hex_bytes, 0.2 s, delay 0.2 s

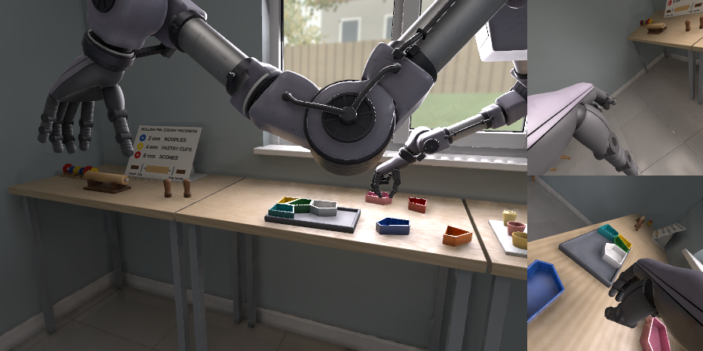R 423 343 1144, 0 100 -1, -95 0 32, 18, tips 15 30 125, 22 64 125, 5 64 125, -11 40 66, -27 38 59. L -256 77 530, 0 100 0, 88 0 -47, 96, tips 15 12 123, 26 -105 124, 5 -106 125, -16 -106 122, -40 -102 103. Base. Camera 429, 0 23 97, 100 1 0

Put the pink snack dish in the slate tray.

6338AA80A7FE80F82ECF5800800800800800800800800800800800800800800800800800800800800800000800800800800800800800800800800800800800800800800800800
